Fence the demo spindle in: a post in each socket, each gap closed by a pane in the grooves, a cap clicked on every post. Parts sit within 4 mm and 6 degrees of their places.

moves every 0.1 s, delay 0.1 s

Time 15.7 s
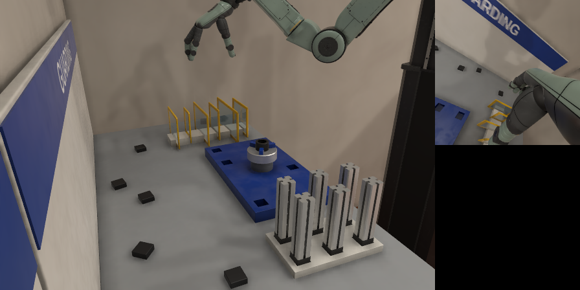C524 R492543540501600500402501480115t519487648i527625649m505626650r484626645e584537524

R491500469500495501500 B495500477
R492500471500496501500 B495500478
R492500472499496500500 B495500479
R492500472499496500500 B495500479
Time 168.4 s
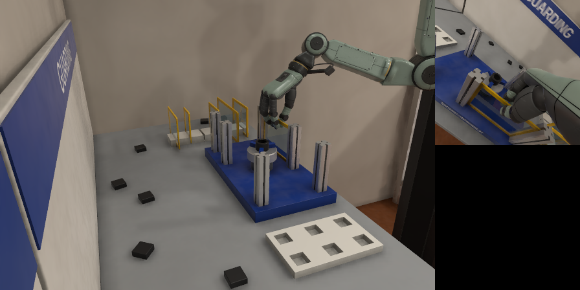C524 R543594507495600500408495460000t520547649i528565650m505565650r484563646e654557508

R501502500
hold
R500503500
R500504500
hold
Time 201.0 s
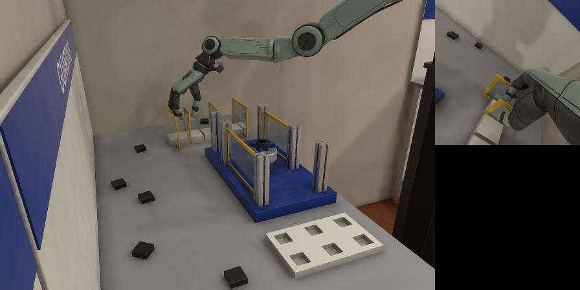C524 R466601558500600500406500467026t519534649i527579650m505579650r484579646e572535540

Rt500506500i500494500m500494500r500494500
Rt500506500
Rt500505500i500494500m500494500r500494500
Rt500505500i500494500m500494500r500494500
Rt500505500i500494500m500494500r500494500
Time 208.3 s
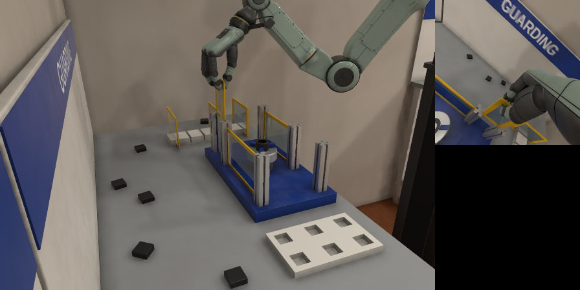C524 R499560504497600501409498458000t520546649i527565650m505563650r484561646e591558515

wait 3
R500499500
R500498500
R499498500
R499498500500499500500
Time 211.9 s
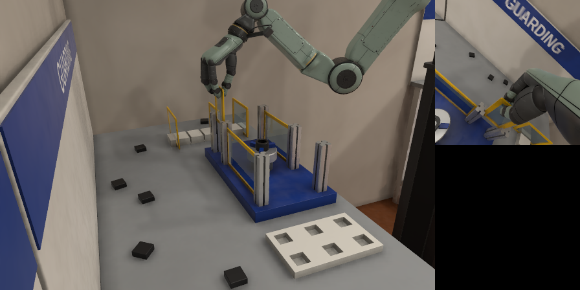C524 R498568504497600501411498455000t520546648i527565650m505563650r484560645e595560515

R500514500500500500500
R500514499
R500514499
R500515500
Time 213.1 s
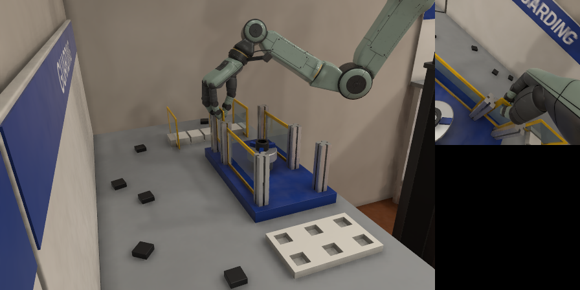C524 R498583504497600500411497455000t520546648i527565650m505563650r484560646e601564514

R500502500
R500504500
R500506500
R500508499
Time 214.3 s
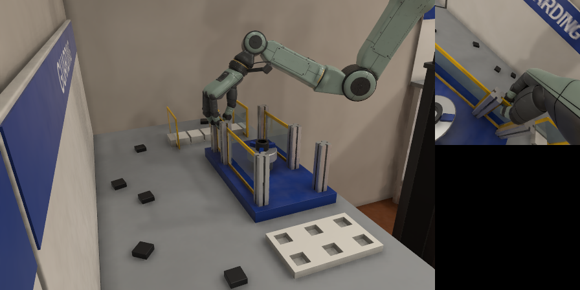C524 R498591504497600500411497455000t520546648i527566650m505563650r484560645e605565514

R500505500i500491497m500498499r500499499
R500504500
R500504500
R500503500
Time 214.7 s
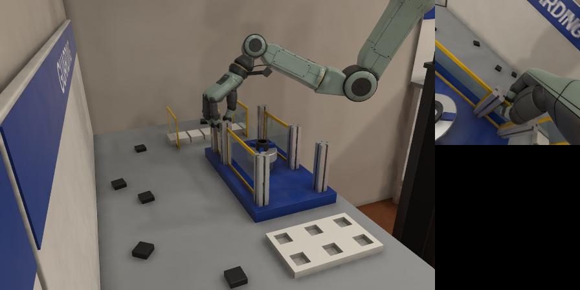C524 R498594504497600500411497455000t520546648i527565650m505563650r484561645e605565514

R500502500
R500502501
R500503500
hold
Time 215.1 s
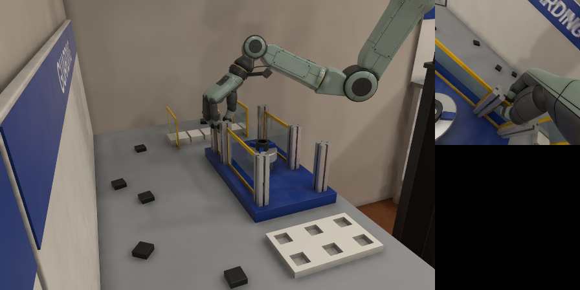C524 R498594504497600500411497455000t519546648i527565650m505563650r484561645e605566514

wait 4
Rt500513496i500492497r500499500
hold
hold
R500500500
hold
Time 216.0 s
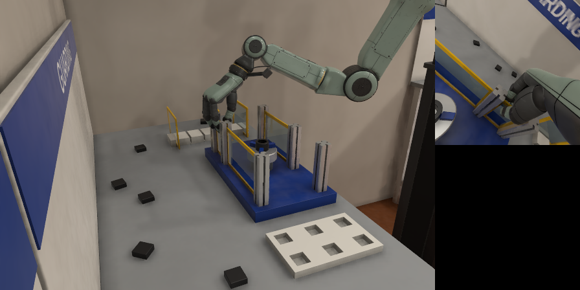C524 R498594504497600500411497455000t520546649i528565650m505563650r484561646e605566514

hold
hold
R500500500
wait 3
Rt500509497i500495498m500499499
Rt500503500i500498500m500499500r500499500
Rt500499500i500501500m500501500r500501500
hold
Rt500499500m500501500r500502500
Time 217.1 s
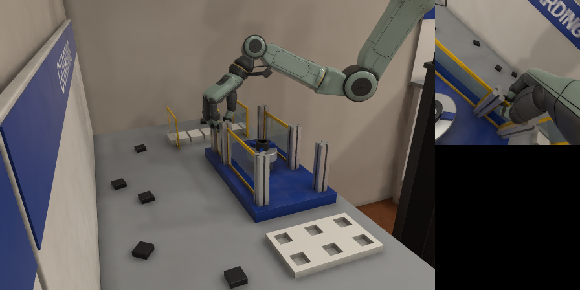C524 R498594504497600500411497455002t520544649i528566651m505564650r484562646e605565514

Rt500499500i500501500m500502500
Rt500497500i500504500m500504500r500504500
Rt500493500i500508500m500509500r500509500
Rt500490499i500510499m500511500r500515500
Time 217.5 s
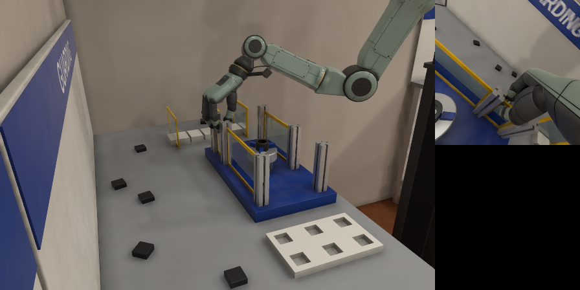C524 R498594504497600500411497455009t520541649i528570650m505569650r484566646e605565514

Rt500491500i500509500m500510500r500512499
Rt500495500r500508500
Rt500499500
Ri499501500r500502500
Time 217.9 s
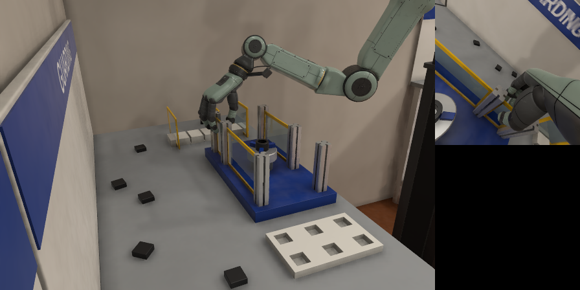C524 R498594504497600500411497455026t520533649i528578650m505578650r484578645e605565514

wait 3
R500497500
R500494500
R500487500
R500481500
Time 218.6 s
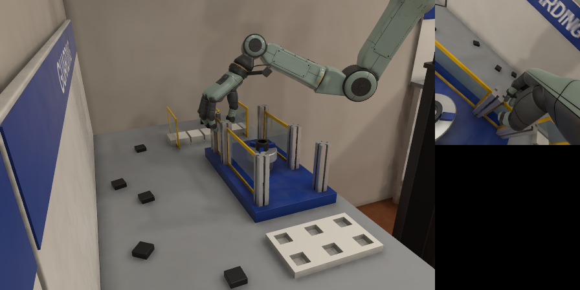C524 R498593504497600500411497455026t520534649i527579650m505579650r484580645e605565514

R500479500
R500480500
R500484500
R500488500
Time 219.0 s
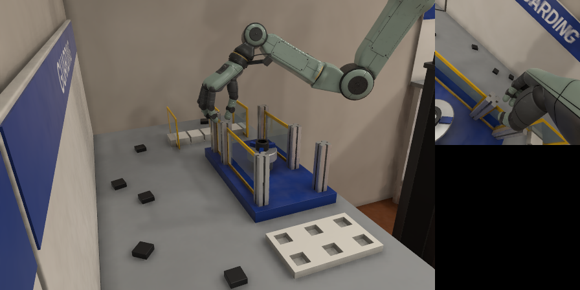C524 R498584504497600500411497455026t520534649i527579650m505579650r484580645e602564514

R501494500
hold
hold
hold
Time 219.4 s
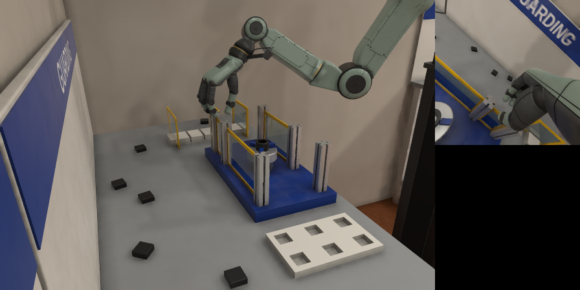C524 R498581504497600500411497455026t520534649i527579650m505579650r484580645e601563514

R497494503
R494487507
R489482514501500500500
R482481520502501501500
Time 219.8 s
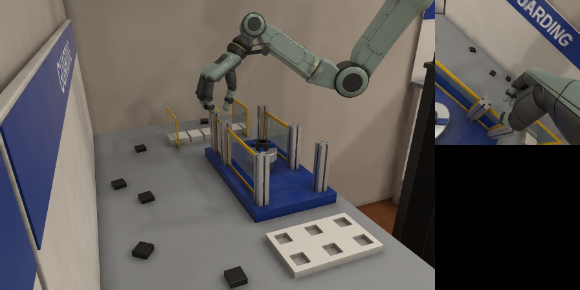C524 R495576508497600501411498455026t520534649i527579650m505579650r484580645e597561516

R475488526504502501500
R471496530506503502500
R469500532507503503500
R469501533508503503500
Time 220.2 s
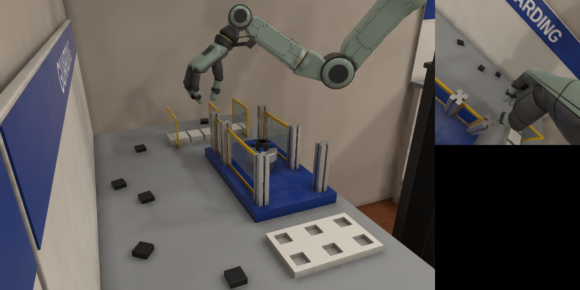C524 R483573521495599509409499458026t520534649i527579650m505579650r484580645e587555520

R468500533508503503500
R468499533507504503500
R468499534507504503500
R468500534508503503500
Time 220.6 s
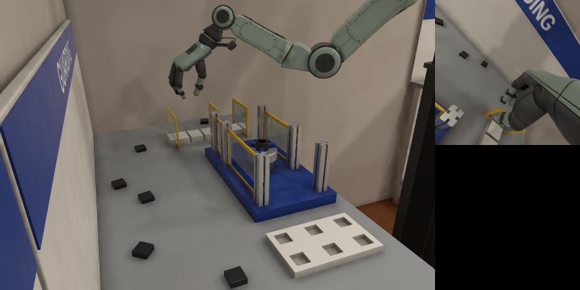C524 R469573536493598520407501463026t520534649i527579650m505579650r484580645e578546524

R469502532508503504500
R471507530507503504500
R476518527
R481530522
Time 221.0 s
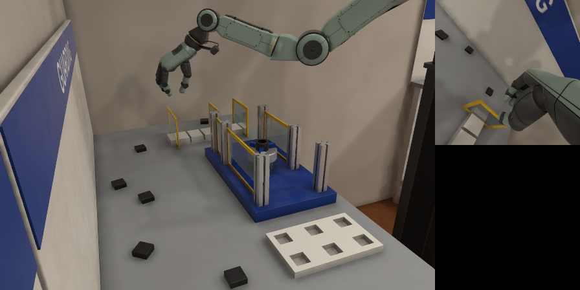C524 R456577550491595528406501467026t520534649i527579650m505579650r484580645e570537528

R487537515501500501500
R492536508
R496529503
R499521500
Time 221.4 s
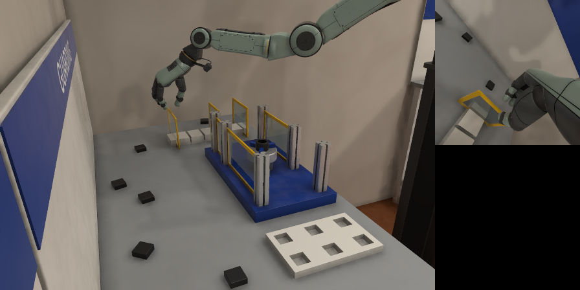C524 R452590555491595529406501467026t520534649i527579650m505579650r484580645e567533530

R501517500
R501515500
R501514500
R500513500
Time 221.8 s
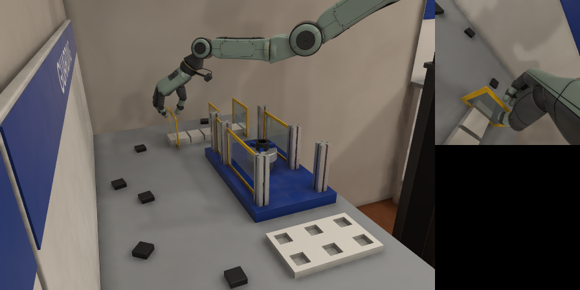C524 R452598555490595529406501467026t520534649i527579650m505579650r484580645e567532531

R500511500
R500508500
R501507500
R501505500
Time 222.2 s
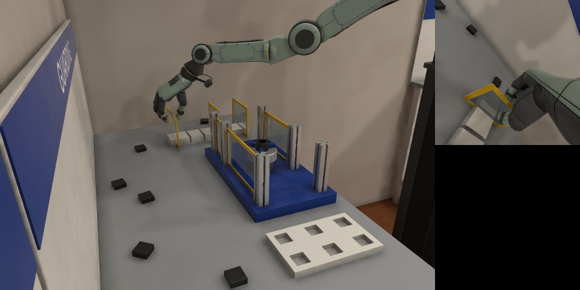C524 R452603555490595529406501467026t520534649i527579650m505579650r484580645e566532531

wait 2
R500500500
hold
Rt500501500i500497500m500498500r500499500
Rt500505500i500494500m500495500r500495500
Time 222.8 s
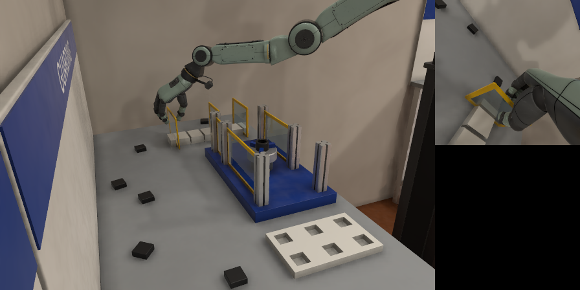C524 R452603555490595529406500467026t520534649i527579650m505578650r484580645e566532531

Ri500494500m500495500
Ri500494500m500495500r500495500
Rt500504500i500494500m500495500r500495500
Ri500494500m500495500r500495500
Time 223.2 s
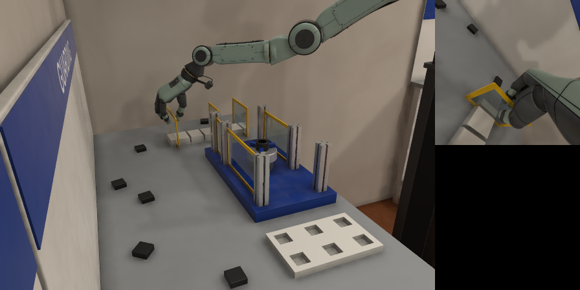C524 R452603555490595529406500467014t520539649i527571650m505572650r484573645e566532531

Rt500504500i500493500m500495500r500495500
Rt500504500i500493500m500494500r500495500
Rt499504500m500494500r500495500
Rt499504500m500495500r500495500
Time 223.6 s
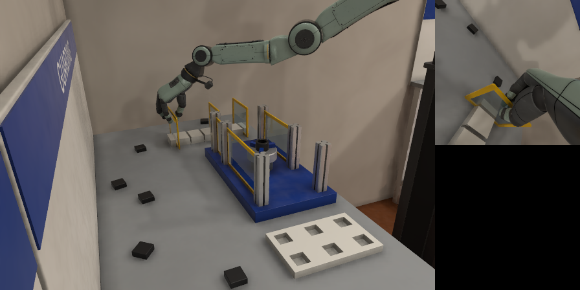C524 R452603555490595529406500467004t520543649i527564651m505566650r484568645e566532531

Rt500502499i500496498m500500499r500494500
Rt501507498i500494498m500499499r500493500
Rt501512496i500491497m501498498
Rt501513496r500498499
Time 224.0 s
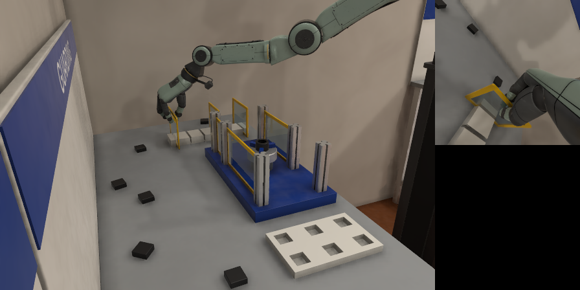C524 R452603555490595529406500467001t520543649i527562650m505564649r484562646e566532531

Rt501514496i499491497m500497499r500497499
hold
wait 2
Rr501496498
R500495500e500495500
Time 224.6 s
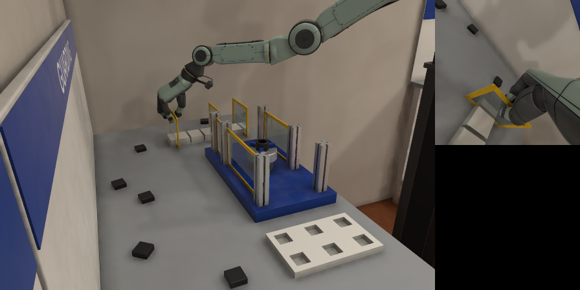C524 R452603555490595529406500467000t520543649i527562650m505562649r483561646e566532531

R500487500e500487500
R499478500e500481500
R500473500e501481500
R500474500e501482499
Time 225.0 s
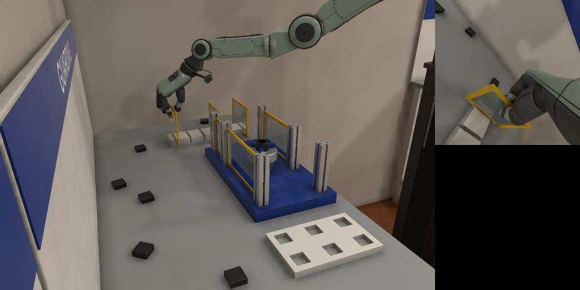C524 R452596555490595529406500467000t520543649i527562651m505562649r483560646e566527531

R501480500r500499499e501482500
R500482500e501481500
R500484500e500480500
R500491500e499482500
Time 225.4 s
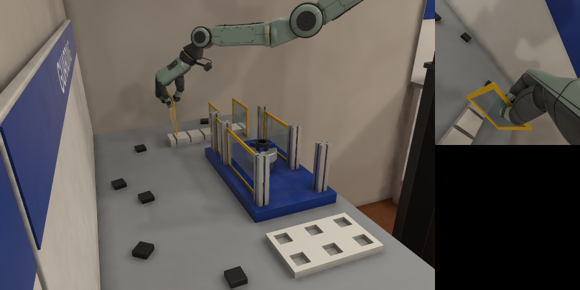C524 R452586555490595529406500467000t520544649i527562651m505562649r483560645e567516531

Re499491500
hold
hold
hold
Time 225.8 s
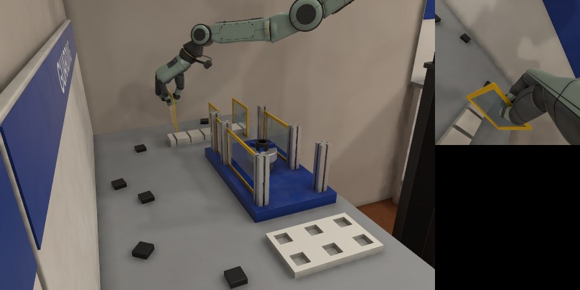C524 R452586555490595529406500467000t520544649i527562651m505562649r483560645e566514531

R501492499
R501483499
R501471499
R501462500
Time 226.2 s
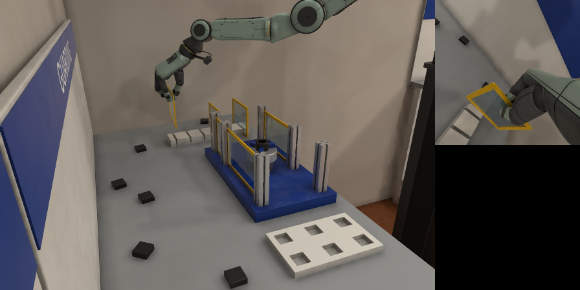C524 R452579555490595529406500467000t520544649i527562651m505562649r483560645e568516531

R501456500
R502455498
R509462488
R517471478
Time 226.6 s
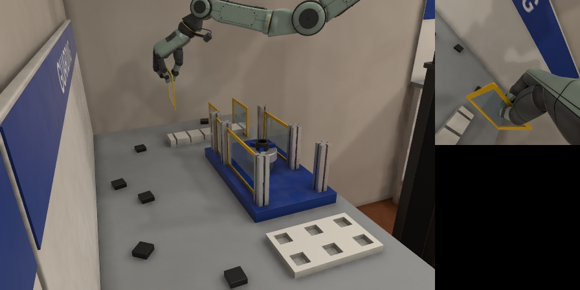C524 R454560553489595529406500467000t520544649i527562651m505562649r483560645e569518529

R525482470500495499500
R529489466500490499500
R530496465500486499500
R529500465500484499500
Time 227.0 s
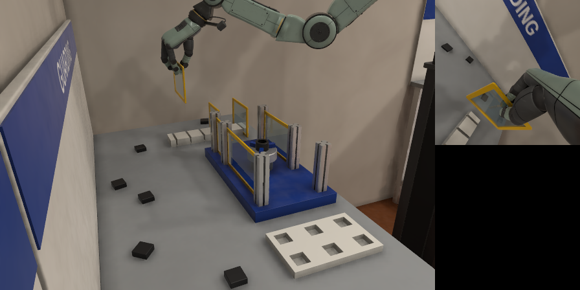C524 R464555541486595528409500457000t520544649i527562651m505562649r483560645e575526525

R529502464499483498500
R530502463499483498500
R531502463499482499500
R531502464499482499500
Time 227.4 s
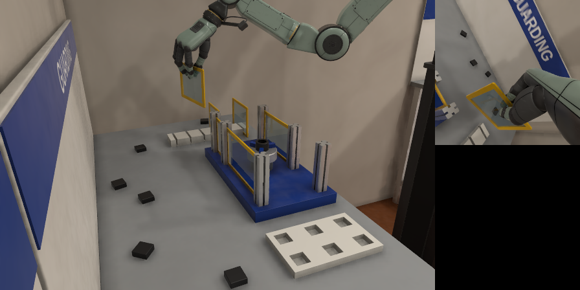C524 R479555523479595523426500433000t520544649i527562651m505562649r483560645e586537520

R531501465500483498500
R531502465500483498500
R531502464499482499500
R530502463499482499500
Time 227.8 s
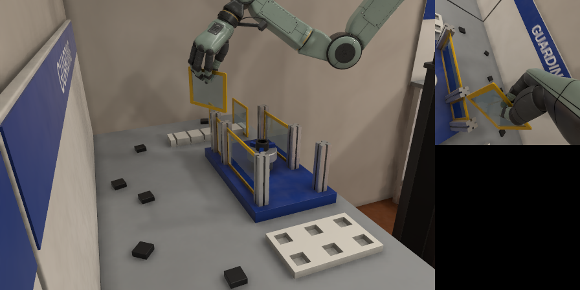C524 R492556507474595517446501416000t520544649i527562651m505562649r483560645e593542516

R530502463499482498500
R530502463499482498500
R529502464499483499500
R529501464499483499500
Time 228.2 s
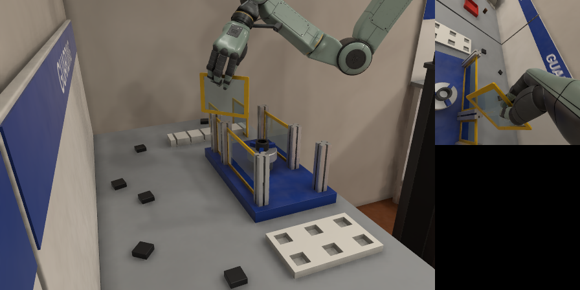C524 R505557491471595510470501405000t520544649i527562651m505562649r483560645e599545512

R529500464499482499500
R529500464500482499500
R530501465500482498500
R530501466499482498500
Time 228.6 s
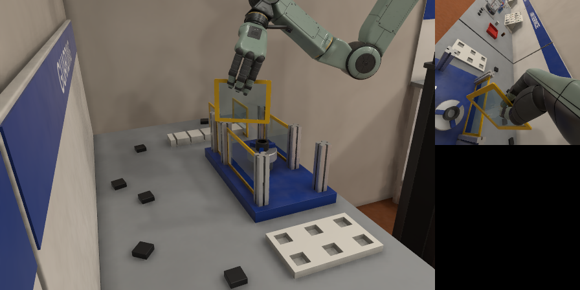C524 R518557475471596502496501400000t520544649i527562651m505562649r483560645e603547508

R530501465499482499500t501514495i500491497m501499500r501499500
R529500465499483499500
R529500465499483499500
R529501465499482499500
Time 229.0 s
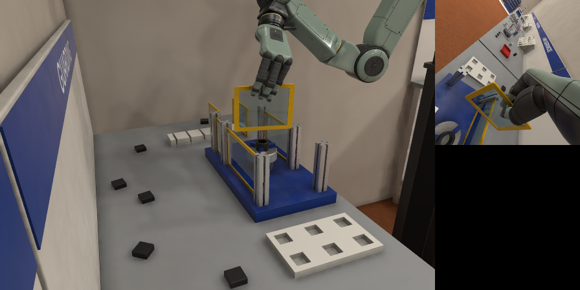C524 R531557459472596494522500402000t520544649i527562651m506562650r484561646e606548503

R527502467500484499500
R524504470500488499500
R518506478499493499500
R512508486
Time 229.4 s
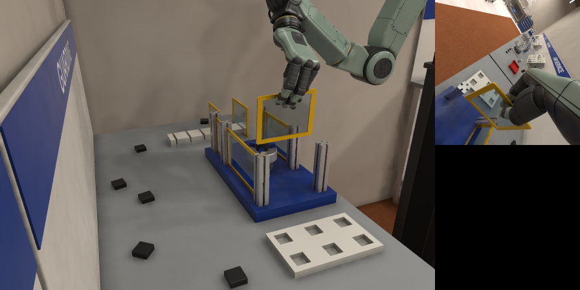C524 R541559446474596489540500408000t520544649i527562651m506562650r484561646e609549499

R506505493
hold
hold
R500501499499500499500
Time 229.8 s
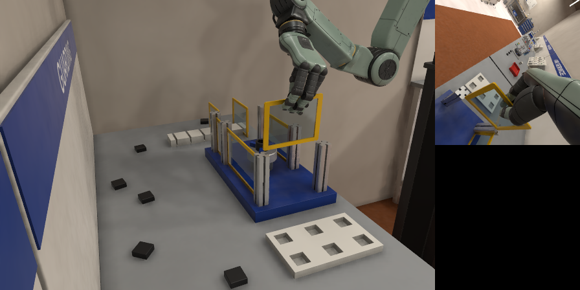C524 R543560444474596488540500408000t520544649i527562651m506562650r484561646e610550498

R502501499498500499500
R502501499498500500500
R502501499498501500500
R502501499498501500500
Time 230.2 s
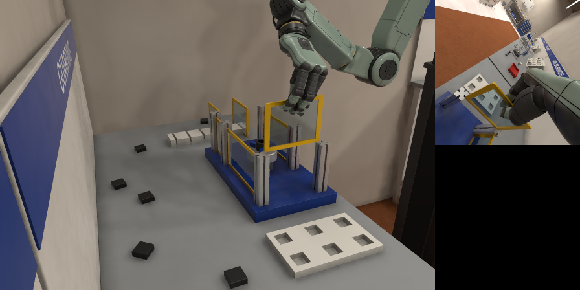C524 R544561444475596486540497408000t520544649i527562651m506562650r484561646e611550499

hold
R500500500499500500500
hold
hold
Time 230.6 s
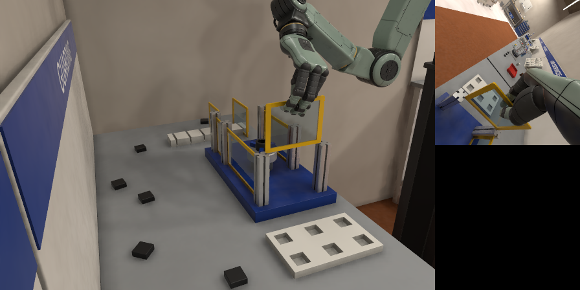C524 R544561443475596484539495408000t520544649i527562651m506562650r484561646e612551499

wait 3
R501500501
hold
hold
R500500500
hold
R500501500
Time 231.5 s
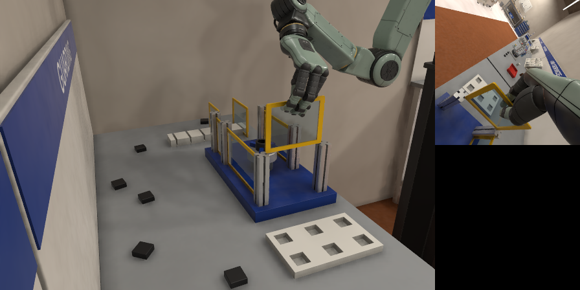C524 R544561444475596484539495408000t520544649i527562651m506562650r484561646e612551500

R500502500
R500503500
R501502500
R501502500t502514495i499492497m500498498r500497499
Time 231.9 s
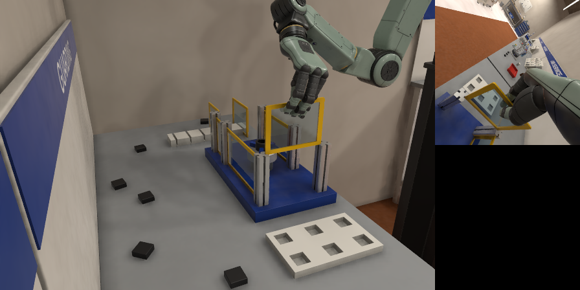C524 R544562444475596484539495408000t520544649i527562651m506562650r484561646e613551500

R500502500500500501500
R500502500
hold
R500500500
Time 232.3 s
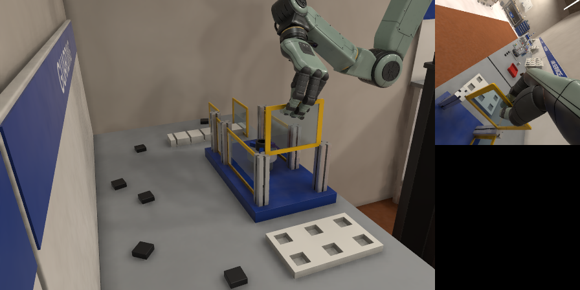C524 R544563444474595484539496408000t520543649i527561650m506561648r484560646e614551500

hold
Ri500494498m499500500
hold
R500501500
R500503500
R500506500
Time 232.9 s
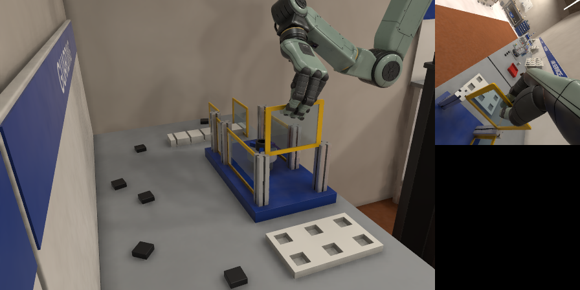C524 R544564444474595484539496408000t520543649i527561650m505562648r484560646e614551500

R500509500501500500500
R500511500
R500512499501500500500
R500513500
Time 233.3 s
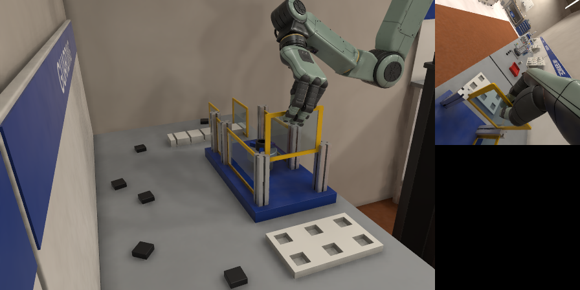C524 R544569444474596486539497408000t520543649i527561650m505562648r484560646e616552500

R500514500
R500514500
R500513500
R500513500
